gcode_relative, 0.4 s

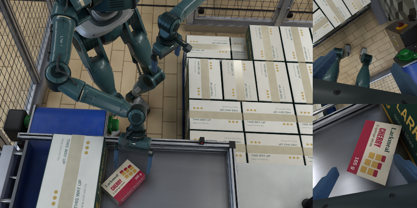R 613 -412 892, 39 -48 -79, -81 -58 -5, 110. L 412 -59 1028, 0 0 -100, 0 -100 0, 110. Camera 1032 -725 2164, -37 38 -85, 68 73 2

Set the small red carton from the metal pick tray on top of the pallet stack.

T1 G91 G1 X-0.1 Y-14.8 Z-1.0 A-1.1 B1.7 C-14.8 S110.0
